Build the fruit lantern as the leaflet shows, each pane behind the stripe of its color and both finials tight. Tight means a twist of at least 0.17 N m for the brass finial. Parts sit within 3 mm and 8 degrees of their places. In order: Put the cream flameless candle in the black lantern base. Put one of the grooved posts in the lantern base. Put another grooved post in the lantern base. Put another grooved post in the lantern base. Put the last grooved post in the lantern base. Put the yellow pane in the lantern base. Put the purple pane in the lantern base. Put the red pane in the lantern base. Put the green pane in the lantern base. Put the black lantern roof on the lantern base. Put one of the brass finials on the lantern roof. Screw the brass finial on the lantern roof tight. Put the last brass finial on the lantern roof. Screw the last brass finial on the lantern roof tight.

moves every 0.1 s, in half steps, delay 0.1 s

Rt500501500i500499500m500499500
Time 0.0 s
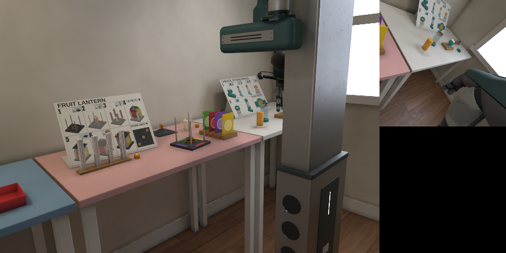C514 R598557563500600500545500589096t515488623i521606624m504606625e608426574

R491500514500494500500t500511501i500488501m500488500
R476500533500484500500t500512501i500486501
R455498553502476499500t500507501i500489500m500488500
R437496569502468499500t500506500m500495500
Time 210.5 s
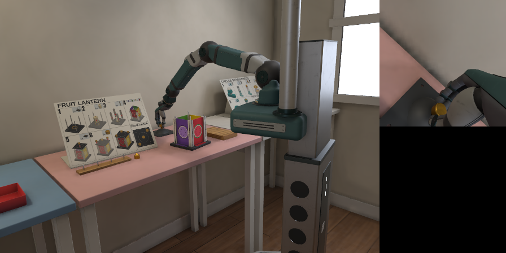C514 R452594660500600500435500576021t515527625i521563626m504564626e522494584

Rt501510498i500497499m500500499
Rt501516496i499494498m500498499
Rt501518495i499491497m500495499
Rt501516495m500495498
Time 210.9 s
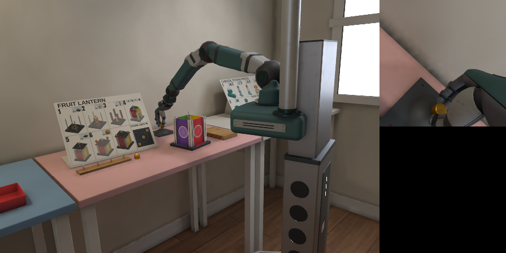C514 R452595660500600500435500576018t515530624i522562625m504563625e522494584

Rt501516495i500489496m501494498
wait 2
R500498500
R500496500
R499492498
R499482498
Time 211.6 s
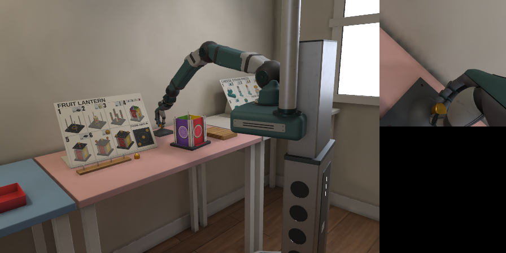C514 R452594660500600500435500576018t515530624i522562625m505563625e522494585

R500452500
R500424500
R500400500
R501392497
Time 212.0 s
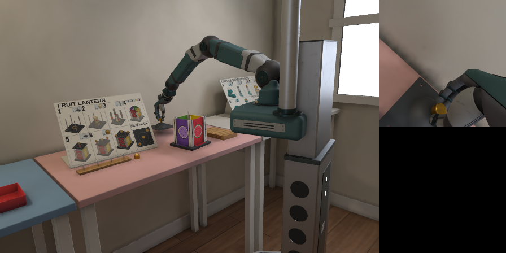C514 R452583660500600500435500576018t515530624i522562625m505563625e523488583

R499392498
R499394498
R504396491500498500500
R514406475
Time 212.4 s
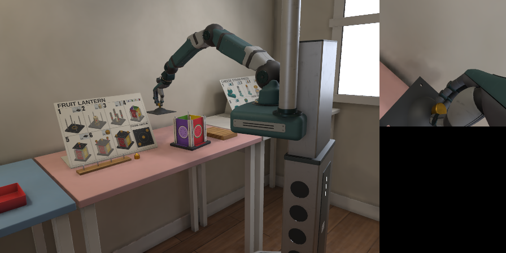C514 R452557659500600500434499575018t515530624i522562625m505563625e528474577

R531440446500498500500
R544474421499496498500t503516495m500493497
R552494410499496498500
R553500407499496498500
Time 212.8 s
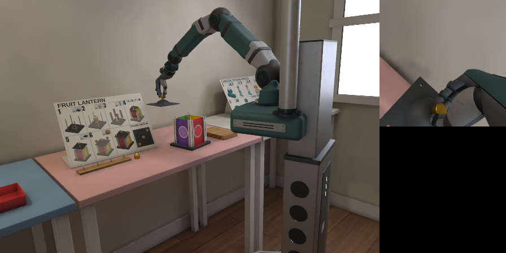C514 R460549644500600501433499574017t516530624i522562625m504563625e536458567

R554502409
R553502412497498499500
R544502428497498499500
R531502448499498498500
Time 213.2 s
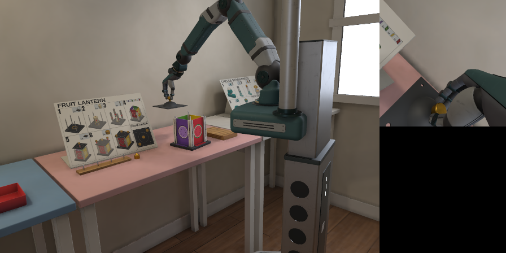C514 R472550626499600500431499573017t516530624i522562625m504563625e544447556

R517502473499498498500
hold
hold
hold
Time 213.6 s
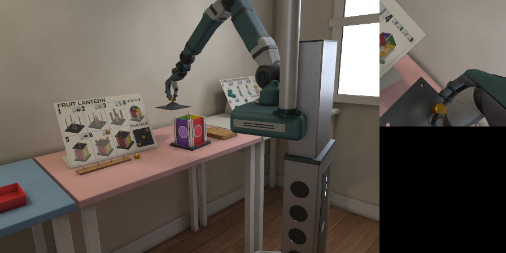C514 R474550623500600500431500572017t516530624i522562625m504563625e546445554

B500500503
B500500513
B500500528
R498498496t500516495 B500500543
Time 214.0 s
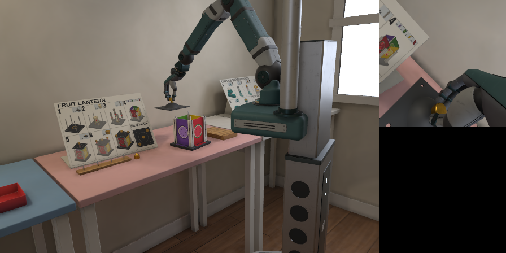C514 R470550619500600500428500569017t516530624i522562625m504563625e544446552

B500500555
B500500564
R500498500 B500500570
B500500574
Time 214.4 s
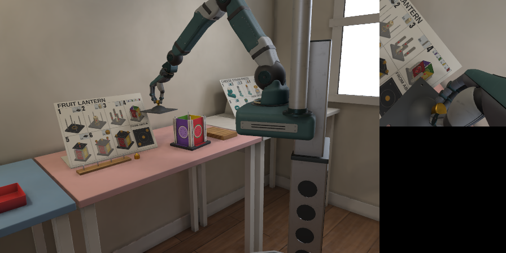C514 R455550599500600500418500557017t515530624i522562625m504563625e540445546

B500500574
B500500570
B500500564
B499500555
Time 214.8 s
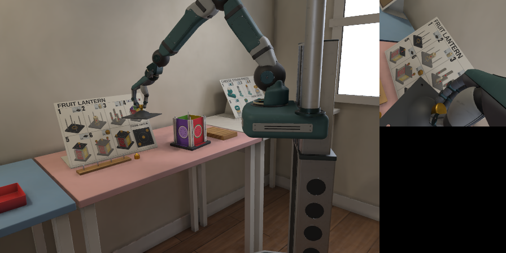C514 R440550568500600500408500538017t515530624i522562625m504563625e534446535

B499500543
B500500529
R501500502 B500500514
R500500504 B498500498
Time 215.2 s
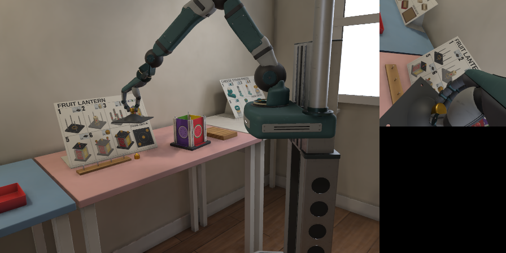C514 R434550551500600500404500528017t515530624i522562625m504563625e532446528

B494500481
B489500464
B484501450
R503498501 B481501440
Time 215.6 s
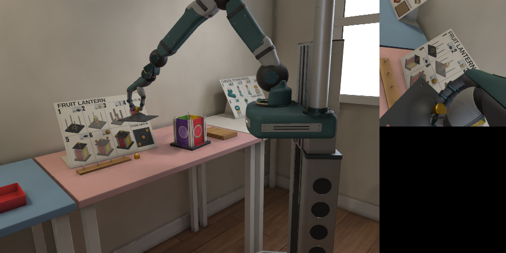C514 R441550562500600500406500534017t515530624i522562625m504563625e535446530

B479501434
R501498502 B478501431
B478501431
B480501437
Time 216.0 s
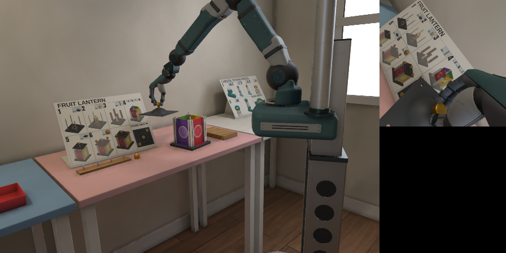C514 R462550589500600500415500552017t515530624i522562625m504563625e547446538

B483501447
R499500498 B487501461
B493500477
R499498498
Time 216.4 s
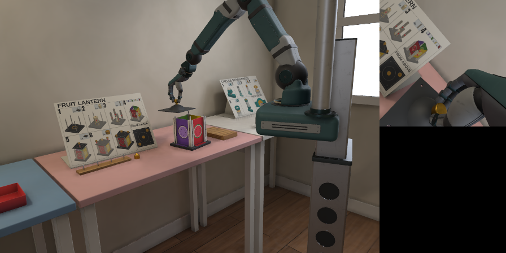C514 R481550604500600500423500564017t515530624i522562625m504563625e559446543

R497498499
hold
hold
hold
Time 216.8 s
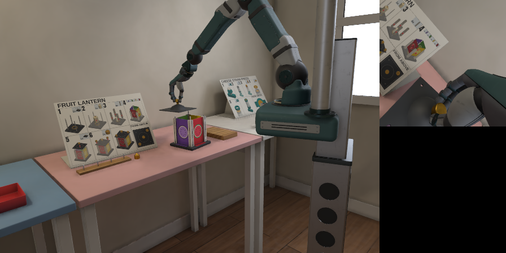C514 R481550605500600500423500564017t515530624i522562625m504563625e560445543

Rt502516495i498491497m500493497
hold
hold
R529502483
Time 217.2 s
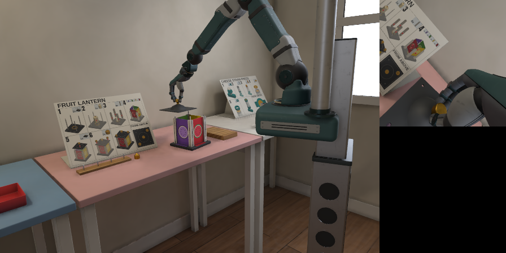C514 R481550605500600500423500564017t516530624i521562625m504563625e560445544

R556506464500502500500
R566504454
R561506457500502500500
R537510476
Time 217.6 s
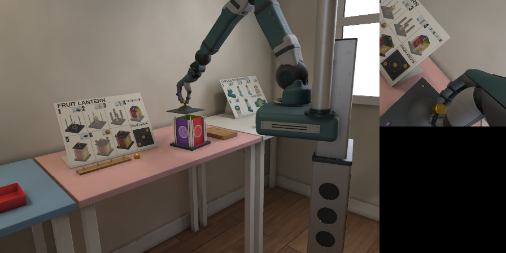C514 R492551598500600500424500565017t516530624i521562625m504562625e566442539

R514508493
R503506501
R500504500
Rt500515495i500490497
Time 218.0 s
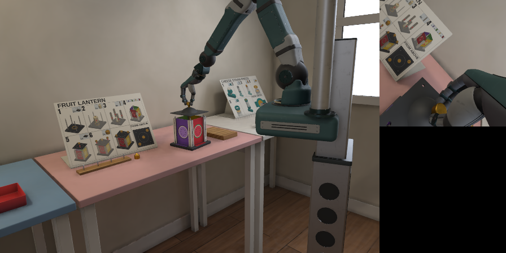C514 R495553596500600500424500566017t516530624i521562625m504562625e568440537

hold
hold
R498498501502498499500
R497498499504494498500
